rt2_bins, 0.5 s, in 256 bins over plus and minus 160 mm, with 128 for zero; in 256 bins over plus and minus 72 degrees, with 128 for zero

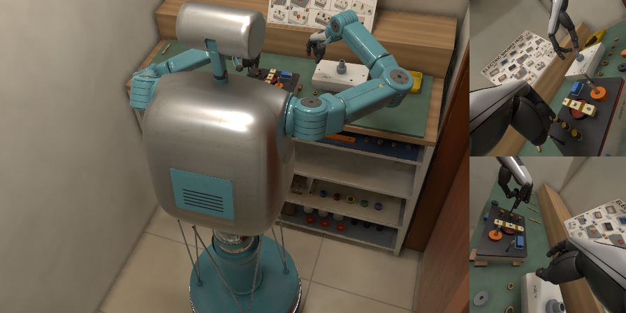R 578 -165 967, 0 0 -100, 67 74 0, 22, tips 23 42 124, 21 97 125, 4 61 125. L 531 61 941, 27 -9 -96, -84 46 -28, 0, tips 21 -44 80, 17 -47 124, 7 -43 75. Base. Camera -765 -413 1984, 60 29 -74, 32 -94 -10

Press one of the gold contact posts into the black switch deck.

0 128 128 128 128 128 128 198 128 128 128 128 128 128 128 128 128 129 132 110 128 128 129 255 128 128 128 128 128 128 128 128 128 128 128 128
